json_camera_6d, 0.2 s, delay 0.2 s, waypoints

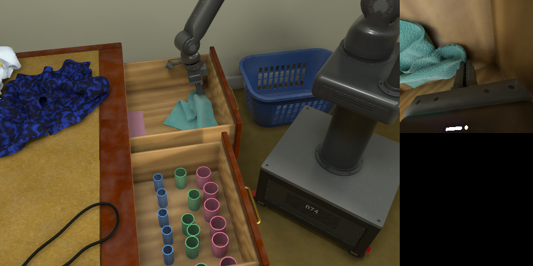R 0 -165 1461, 20 66 73, -8 -73 68, 4. Camera 977, 0 -69 -73
{"arm": {"position": [0.000, -0.165, 1.461], "rotation": [-0.978, 0.187, 0.093, -0.075, -0.732, 0.677], "gripper": 0.004}}

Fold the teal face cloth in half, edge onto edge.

{"arm": {"position": [-0.001, -0.164, 1.461], "rotation": [-0.976, 0.194, 0.095, -0.078, -0.726, 0.683], "gripper": 0.030}}
